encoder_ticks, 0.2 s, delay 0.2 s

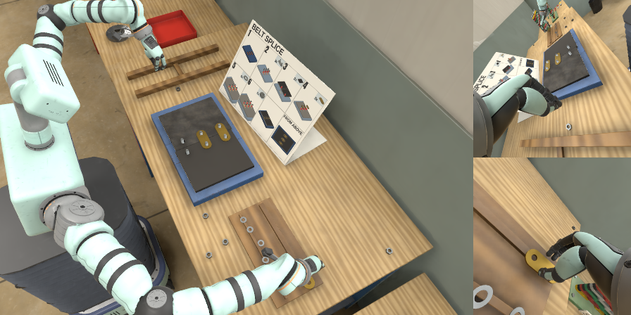R joints 73 94 -71 74 119 -48 8, 591 -544 884, 0 0 -100, 100 1 0, 26, tips 13 19 104, 18 57 105, 3 58 104. L joints 72 96 -42 112 144 -78 -7, 470 270 1004, -1 1 -100, -42 91 1, 0, tips 11 -40 102, 18 -37 104, 3 -41 105. Torso joints 159. Base. Camera 290 -717 1887, 25 50 -83, 90 -44 0
2881,3113,1237,2888,3403,1500,2134,26,13,19,104,18,57,105,3,58,104,2872,3135,1572,3321,3688,1155,1973,0,11,-40,102,18,-37,104,3,-41,105,159,0,0,2048

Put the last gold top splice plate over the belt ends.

2881,3113,1237,2888,3404,1500,2134,46,13,9,104,18,69,105,3,69,105,2872,3135,1572,3321,3688,1155,1973,0,14,-47,99,17,-33,102,4,-37,103,159,0,0,2048
